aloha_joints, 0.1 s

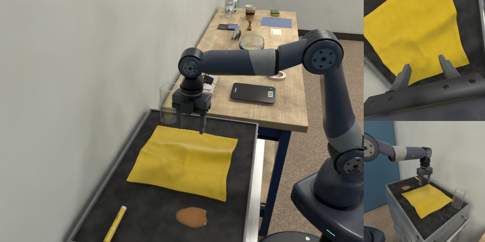R joints 39 32 62 0 86 -75, 447 -314 151, 0 0 -100, -59 81 0, 63. Torso joints 506. Camera 898 396 756, -42 -71 -57, -86 51 0
[0.682, 0.551, 1.087, -0.002, 1.506, -1.310, 0.57, 0.506]

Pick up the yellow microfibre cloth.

[0.655, 0.624, 1.107, -0.001, 1.405, -1.388, 0.57, 0.506]
